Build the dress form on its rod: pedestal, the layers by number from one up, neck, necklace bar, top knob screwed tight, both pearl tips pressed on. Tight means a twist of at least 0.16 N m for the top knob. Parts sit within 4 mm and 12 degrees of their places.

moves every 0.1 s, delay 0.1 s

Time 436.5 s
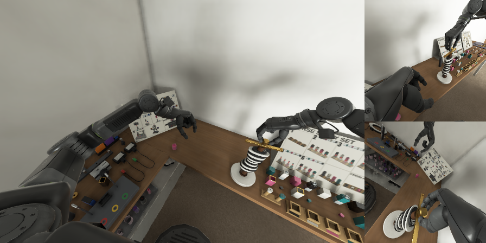C541 R593601335501600498434502575021t515529624i524565625m506564624r490540562l479539556e634552245 L509595342538584461427501431023t515479625i515427626m506457574r490460566l479461560e408585312 E515541

R499498499500543501500t502515496i499492498m499492498r500500497l500500498
R499499499500543501500t503518495i499491498m499491497r500500497l500500498
R498499500500543500500l500500498
R499499499500545500500r500501497l500501498
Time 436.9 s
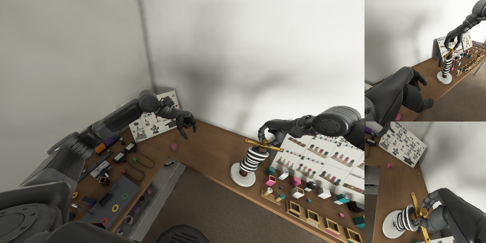C541 R593601335499600498479501598020t515529624i524564625m506563625r490540559l479540554e635549242 L509596342538584461427501431023t515479625i515427626m506457574r490460566l479461560e408585312 E515541

R499499500500548500500t503519494l500501498
R499499500500552500500
R499499500500555499500r499501499l500501499
R499499500499557499500e478495546
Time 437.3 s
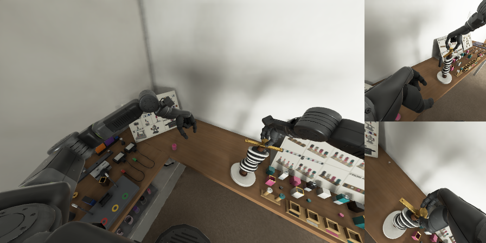C540 R593601335497600500544501590020t515529624i524564625m506563625r490541557l479541551e631548252 L509596342538584461427501431023t515479625i515427626m506457574r490460566l479461560e408585313 E515542

R499499500499558499500
R499499500499558499500r500502499e470497547
R499499500499558500500e467487543
R499499499499552500500e468476535
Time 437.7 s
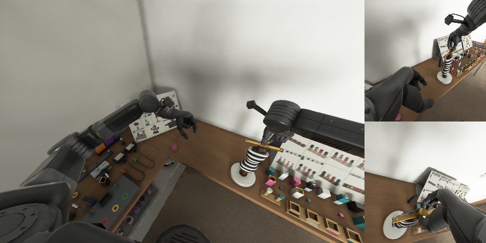C541 R593601335498600501594501533020t514529624i524564625m506563625r490543556l478542551e621546270 L509596342538584461427501431023t515479625i515427626m506457574r490460566l479461560e409585313 E515541

R500499499499532499500
hold
R500499499499502500500
hold
